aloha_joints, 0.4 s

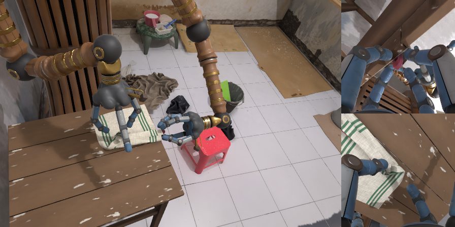R joints -26 3 -22 124 -14 -114 132, 451 69 839, 31 0 -95, 0 -100 0, 60, tips 0 -40 179, 144 0 160, 0 40 179, -144 0 159. L joints 84 40 -110 61 135 -93 145, 453 260 727, -7 -100 0, 100 -7 0, 39, tips 0 30 179, 29 0 179, 0 -29 179, -29 0 179. Torso joints 363. Camera 934 -37 1540, -53 34 -77, 38 91 15
[1.467, 0.693, -1.924, 1.058, 2.352, -1.621, 2.531, 0.20, 0.000, 0.030, 0.179, 0.029, 0.000, 0.179, 0.000, -0.029, 0.179, -0.029, 0.000, 0.179, -0.460, 0.047, -0.383, 2.165, -0.239, -1.985, 2.296, 0.31, 0.000, -0.040, 0.179, 0.144, 0.000, 0.160, 0.000, 0.040, 0.179, -0.144, 0.000, 0.159, 0.363]

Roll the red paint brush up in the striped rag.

[1.469, 0.693, -1.924, 1.059, 2.352, -1.621, 2.531, 0.14, 0.000, 0.022, 0.179, 0.023, 0.000, 0.179, 0.000, -0.023, 0.179, -0.023, 0.000, 0.179, -0.460, 0.047, -0.383, 2.165, -0.239, -1.985, 2.296, 0.31, 0.000, -0.041, 0.179, 0.147, 0.000, 0.156, 0.000, 0.041, 0.179, -0.147, 0.000, 0.158, 0.363]
